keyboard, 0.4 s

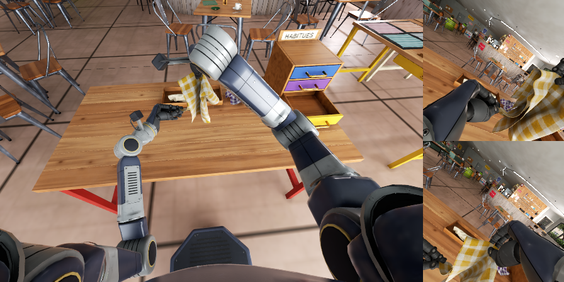R -45 291 471, -7 93 37, -17 -37 91, 0, tips 16 44 122, 21 59 126, 4 57 125, -13 52 122, -28 54 109. L -124 434 455, 85 26 45, 45 7 -89, 0, tips 14 -46 124, 22 -52 126, 3 -47 125, -13 -47 122, -28 -49 109. Base. Head -6 54. Camera 661, 0 81 58, 100 0 0

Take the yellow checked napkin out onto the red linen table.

R> a2 f16 L> a28 r19 s5 i1 e3 j6
